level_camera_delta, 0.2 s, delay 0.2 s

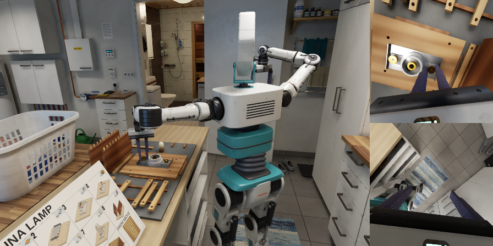R 511 328 1601, 0 100 0, 91 0 42, 128. L -242 584 1141, 0 100 0, -98 0 -18, 26. Base. Camera 647, -1 33 94, 100 3 0

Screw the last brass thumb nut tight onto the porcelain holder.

R500500500 L498500501500607500489 B500500500
